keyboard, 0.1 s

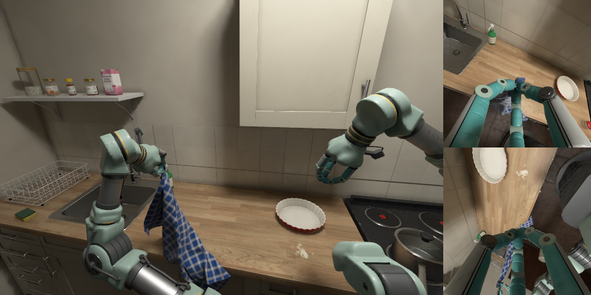R 295 310 523, -22 91 36, -50 21 -84, 0, tips 0 -6 148, 8 4 147, -4 5 148. L -233 311 646, 11 59 80, 69 -63 37, 4, tips 0 7 147, 11 -6 147, -9 -7 147. Camera 786, -1 37 93, 100 3 0

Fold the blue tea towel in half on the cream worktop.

R> thumb 0 1 0 index -2 -1 -1 middle 2 -1 -1 L> x2
